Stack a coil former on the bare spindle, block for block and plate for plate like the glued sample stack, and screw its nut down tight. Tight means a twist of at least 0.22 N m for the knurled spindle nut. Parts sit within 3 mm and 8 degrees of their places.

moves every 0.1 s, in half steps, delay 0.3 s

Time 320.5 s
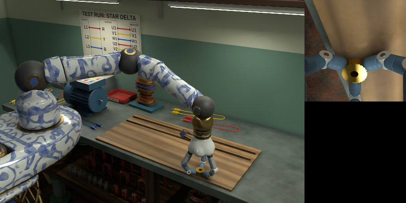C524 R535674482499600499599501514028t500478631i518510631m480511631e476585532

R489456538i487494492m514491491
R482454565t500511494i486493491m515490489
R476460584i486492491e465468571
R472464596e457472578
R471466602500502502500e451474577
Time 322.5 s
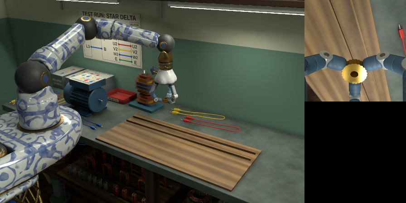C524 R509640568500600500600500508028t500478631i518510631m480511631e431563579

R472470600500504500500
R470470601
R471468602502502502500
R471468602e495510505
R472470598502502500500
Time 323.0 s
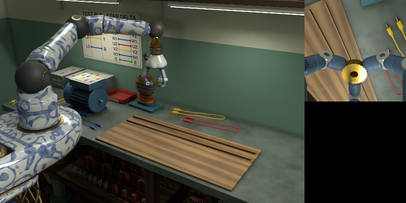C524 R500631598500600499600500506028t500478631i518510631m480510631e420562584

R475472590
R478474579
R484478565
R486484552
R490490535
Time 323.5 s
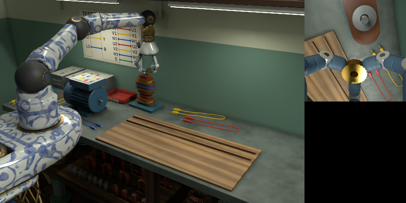C524 R493623624500600499600500504028t500478631i518510631m480510631e422564584

R495492521
R499494508
R500498502
hold
hold
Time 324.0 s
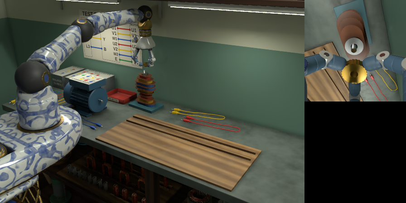C524 R490620632500600500600500504028t500478631i518510631m480510631e426566583

R491504511
R483508522
R486514518i487492492m515488489
R495518505
R500518498
R500514500
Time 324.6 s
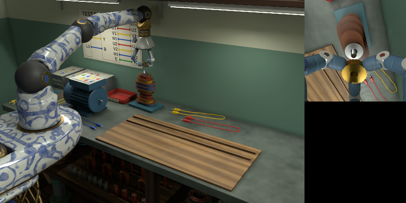C524 R489621635500600500600500504028t500478631i518510631m480510631e426566583

R500514500
R500516500
R500516500
R500516500
hold
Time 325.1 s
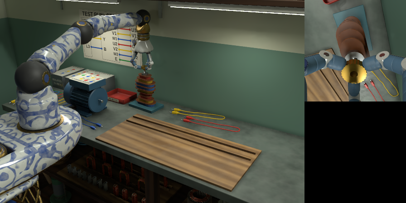C524 R488626635500600500600500504028t500478631i517510631m479510631e425568584

hold
hold
R500502500500524500500t500510495i489493493m515490490e498508502
R500502500500546500500t500509495i491493494m513491491
R500502500500556500500t500508496i492494495m512491492
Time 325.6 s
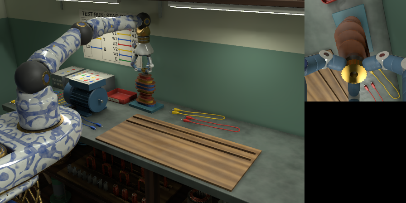C524 R488629635500600500600500504028t500478631i517510631m479510631e424569585

R498502500500558500500i493495496m511491493
R498502500500558500500t500507497m510492493
R498502498500554500500i493496496
R498502500500534500500
Ri493496496m509492494
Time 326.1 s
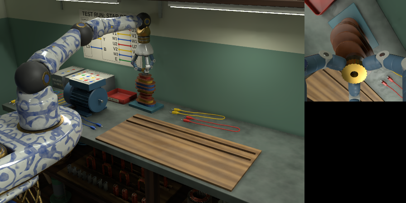C524 R488629635500600500595500468028t500478631i518509631m480510631e424570585

hold
hold
Rt500504498i497498498m505496497
Rt500499500i499500500m501500500
Ri501500500m499500500
Rt500498500i501500500m499500500
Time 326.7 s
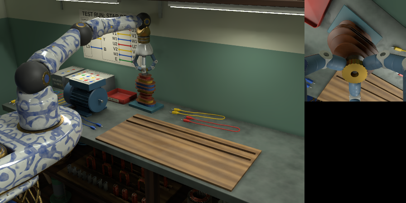C524 R488629635500600501583501445030t500477631i520510632m480512631e424570585

Ri501500500m499500500
Rt500499500
R500500500500488500500e496504501
R500500500500466500500
R500500500500438500500m500499499
R500498498500410498500e500496502
R500498500500396498500
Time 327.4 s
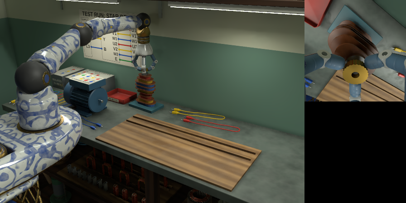C524 R488629635500600500587500450033t500475631i521511632m478512631e423570585

R500500500500392500500
R502500500500388500500e506498497
R500498500500388500500m501500500
R498498500500390500500
R500498498500390500500
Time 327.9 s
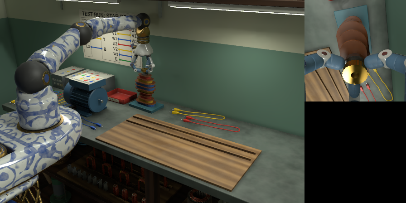C524 R488629635500600500594500534034t500475631i521511632m478511631e424569585

R500500498500390500500m501500500e502500500
R500500500500390500500
R500500500500390500500
R500500500500392500500
R500500500500390498500e500496500
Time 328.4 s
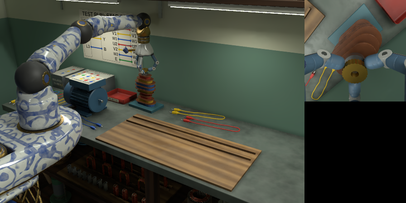C524 R488629635499600500519500598033t500475631i521511632m478512631e425568584

R500498500500390498500
R500498498500390500500
R500498500500388500500
R500500500500390500500e500498500
R500500500500390500500
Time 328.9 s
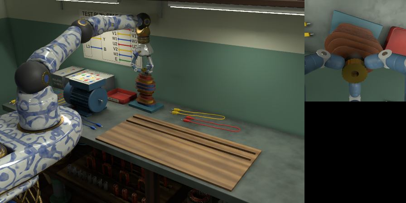C524 R488629635500600500427500568033t500475631i521511632m479512631e425565583

R500500500500400500500
R500498500500416500500
R500500500500444498500i499499499
R500500500500474498500
hold
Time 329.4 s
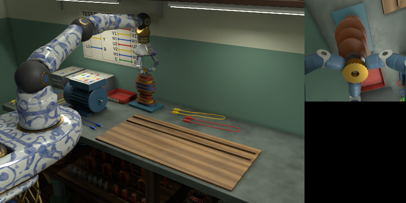C524 R488629635500600499401500486033t500475631i522511632m479512631e426564583

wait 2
Rt500504502i500501501m503499502
Rt500502500i497500499m501500500
Rt500504499i493497497m505498498
Rt500504497i492495495m506497496
R500500500500512502500t500505498i492495496
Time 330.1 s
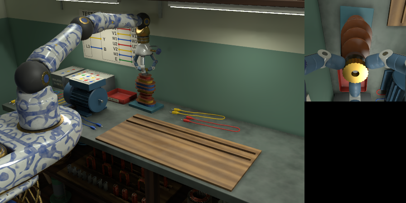C524 R488629635501600499408500462032t500476632i522512632m480511632e426563582

R500502500500534500500t500505498
R500502500500564500500i492496496m505497498e494508503
R500502500500592500500i491496496
R500502500500606500500t500505497i490495495m507496497
R500502500500610500500t500506497i489495495m508495496e497510504
R500502500500612500500i489494494
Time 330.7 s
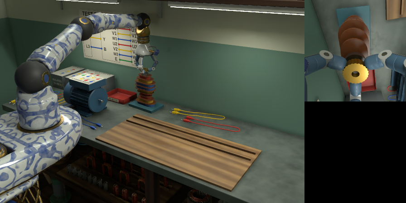C524 R488629635500600499400500495029t500478632i520511632m481511631e426565583

R500500500500612500500t500507497
R500500500500612502500e498512502
R500502500500614502500
R500502500500612500500
R500500500500614500500
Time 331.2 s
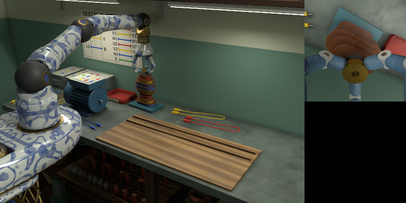C524 R488629635500600499435501576029t500478632i520511632m481511631e425566583

R500500500500612500500
R500502500500612500500e497512504
R500500502500612500500
R500500502500612500500
R500500500502612500500
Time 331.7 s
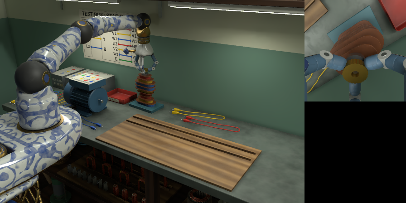C524 R488629635500600500543500590029t500478632i520511632m481511631e424568584

R500500500500612500500e492508503
R500500502500612500500
R500502502500612500500
R500500500502604500500
R500500500500584500500e496508502
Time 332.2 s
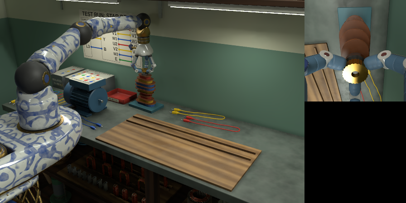C524 R488629635500600500600500510029t500478632i520511632m481511631e424570585

R500500502500556500500
R500500502500526500500
hold
hold
Rt500505497i493495496m507497496
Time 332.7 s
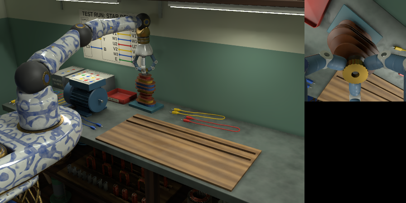C524 R488629635500600500581500442029t500478632i519511632m480511631e423571585

Rt500502499i497498499m503499499
R500500500500500500500t500499500i501500500m499500500
Ri501501500m499500500
Rt500498500i501501500m499501500
Rt500498500i501501500m499501500
R500502500500496500500
R500500500500476500500
R500500500500452500500
R502498500500424500500
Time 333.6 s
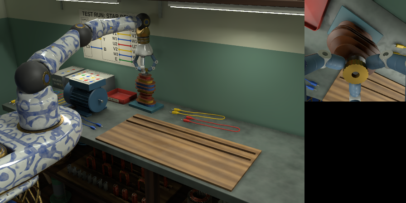C524 R488630635500600500580500440034t500475632i522513632m478512632e423571586

R502498500500400500500e504498498
R500498500500388500500
R498500500500386500500
R500500500500388500500
R500500498500386500500e502498500
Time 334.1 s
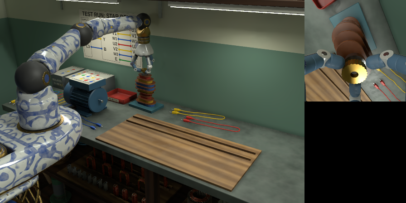C524 R488629635500600500600500498035t500475632i522513632m478512632e424570585

R500498500500388500500
R500500500500388500500
R500500500500388500500
R500498500500388500500e499496496
R500498500500390500500
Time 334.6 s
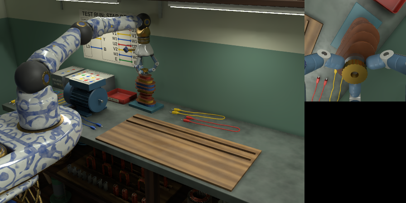C524 R488630635499600500543500590035t500475632i522513632m478512632e424568584

R500500500500388500500
R500500498500386500500e500494498
R500498500500388500500
R498500500500388498500
R500500500500388498500e498492498
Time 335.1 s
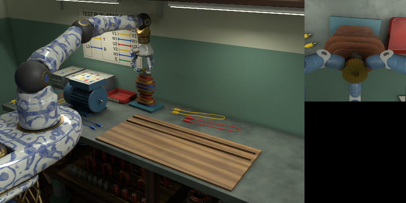C524 R488629635499600500444500583035t500475632i522513632m478512632e425566583

R498500498500386500500
R500498500500390500500
R500498500500406500500t500499500e500496498
R500500500500428500500i501500500
R500500500500460500500
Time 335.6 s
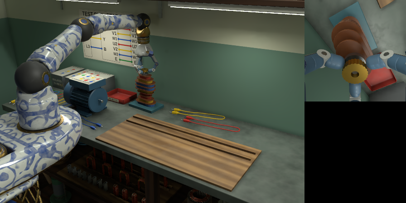C524 R488629635500600500400500495035t500475632i522513632m478512632e426564582

hold
hold
Rm500500501
Rt500503501i498499501m502499501
Rt500501500i499499500m501500500
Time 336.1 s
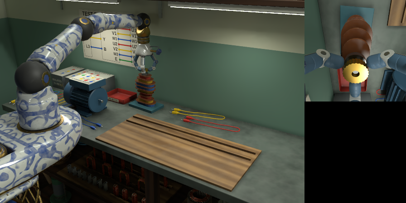C524 R488629635500600500408500462036t500474632i523513632m478513632e426564582

Rt500504499i495497498m505498498
Rt500503500i497498500m503499500
Rt500502499i496498498m503498498
Rt500503498i494496496m506496497
R500500500500504500500t500504497i492496495m507496496
R500502500500522500500
R500502500500548500500
R500502500500578500500
R500502500500600500500t500504498e495510505
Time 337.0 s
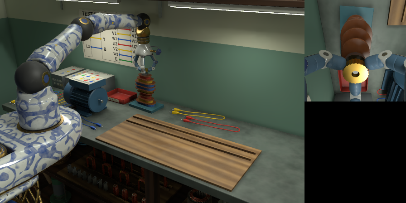C524 R488629635500600500405500468029t500477631i520511632m481511631e426564582

R500500500500610500500t500505498i492495496m507495496
R500500500500612500500t500506497i491495495m508495495
R500500500500614500500i490495495e499512504
R500500500500612500500
R500500500500612502500
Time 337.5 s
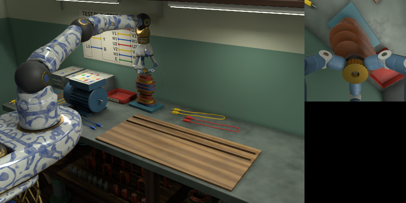C524 R488630635500600500410500544029t500477631i520511632m482511631e425565583

R500500500500612502500
R500500500500614500500e495510505
R500500500500612500500
R498500500500614500500
R500500500500614500500
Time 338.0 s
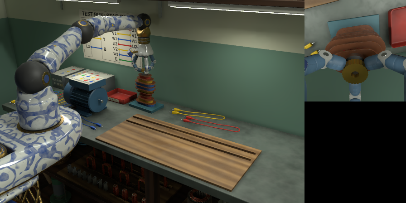C524 R488630635499600500492500600029t500477631i520511632m481510631e425567584

R500500500500612500500e494508503
R500500500500612500500
R498500502500612500500
R498500502500612500500e494508503
R498500502500612500500
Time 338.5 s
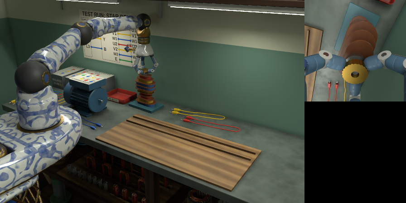C524 R488630635500600500582500557029t500477631i519511632m481510631e424569585

R500500502500608500500
R500500500502594500500
R500500502500572500500
R500500502500542500500e496508501
hold
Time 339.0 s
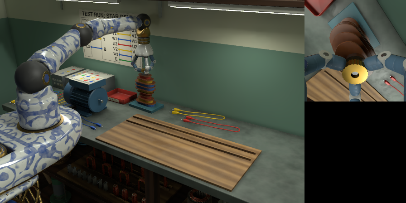C524 R488630635500600501589500455029t500477631i519511631m481511631e423570585

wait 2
Rt500503499i496497498m505497498
Rt500501500i499500500m501500500
Rt500499500i501500500m499500500
Rt500498500i501501500m499501500
hold
Ri501500500
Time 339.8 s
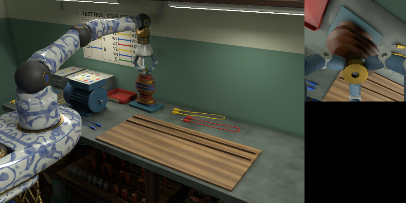C524 R488630635500600501579500439031t500477632i520512632m480512632e423571586

R500500500500488500500
R500500500500466500500
R500498500500436500500
R500498500500410500500m500500499
R500498500500394500500e504498498
R500500500500388500500
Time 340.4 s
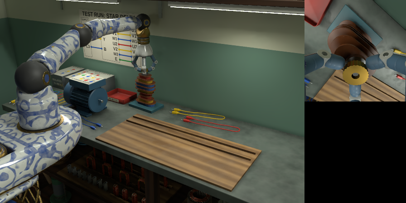C524 R488630635500600501589500454034t500475632i521513632m478512632e423571586

R500500500500388500500m501499499
R500498498500388500500
R500500498500386498500e500498502
R500500500500388498500m500500501
R500500502500388500500
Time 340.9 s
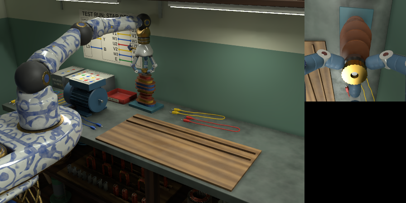C524 R488630635499600500582500557034t500475632i521513632m478512631e424569585

R500498500500388500500
R500498500500388500500e502498498
R498500500500388500500
R500500500500388500500
R500500498500388500500t500500499
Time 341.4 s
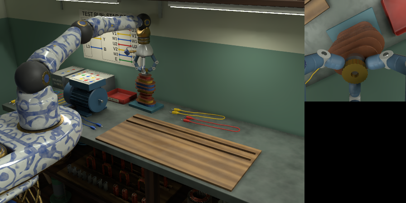C524 R488630635500600500492500600034t500475632i521513632m478512632e425567584

R500498500500388498500e498496500
R500498500500388498500
R500500500500388500500
R500500498500388500500
R500500500500398500500e499494496
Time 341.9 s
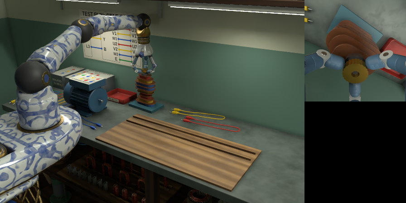C524 R488630635500600500415500553034t500475631i521513632m478512632e425566583

R498498500500416500500
R500500500500444500500
R500498500500474500500i500500499
hold
hold
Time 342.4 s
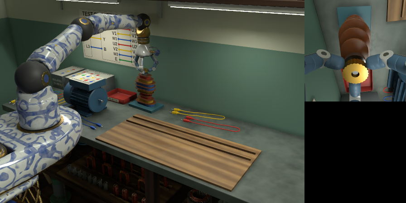C524 R488630635500600500406500465034t500475631i521513632m478512632e426564582

hold
Rt500504502i497498501m503499501
Rt500501501i498498500m502499500
Rt500504499i495496497m506497497
Rt500504497i494496496m506497496
R500502500500512500500t500506497i493496496m507496496
R500502500500534500500t500505498m506497497
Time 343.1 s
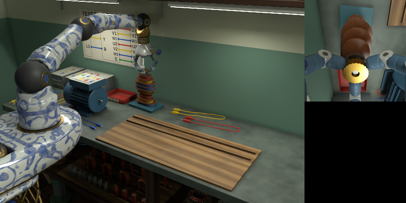C524 R488630635500600499408500462031t500476632i521512632m480511632e426564582

R500502500500564500500
R500502500500590500500e495510505
R500502498500608500500t500505498i492496496
R500502500500612500500t500506498i491496496m507495497
R500502500500614500500t500507497i491495495m508495496e497512504
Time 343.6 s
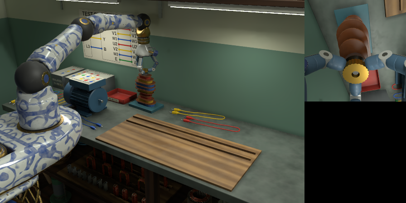C524 R488630635500600500400500504029t500477631i520511631m481511631e426565583

R500502500500612500500i490495495
R498502500500612500500
R500500500500610502500
R500500500500612502500e501512504
R500502500500612500500
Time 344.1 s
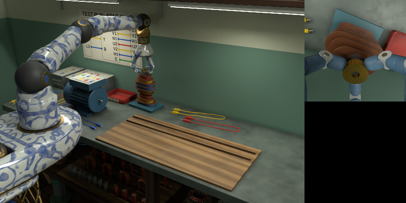C524 R488630635500600500453500588029t500478631i519512631m481511631e424567584

R498502500500612500500
R498500502500612500500
R500500502500612500500e498510502
R500502502500612500500
R500502502500612500500
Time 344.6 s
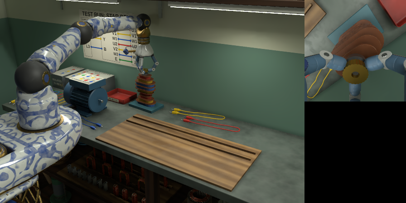C524 R488630635500600500552500585029t500478631i519512631m481511631e424568584

R500502500502612500500e495506507
R500502502502612500500
R500500502500612500500
R500500502500602502500
R500502502500586500500e498508502
